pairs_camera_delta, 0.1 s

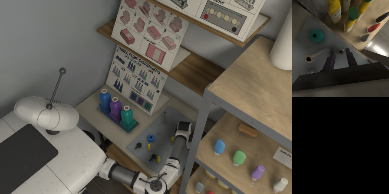R 265 282 1538, 31 56 77, 14 77 -62, 34. Base. Camera 1423, -1 -63 -78

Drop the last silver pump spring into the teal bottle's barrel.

position x=+1 y=+3 z=+4 rotation rx=+0.0 ry=+0.0 rz=+0.0
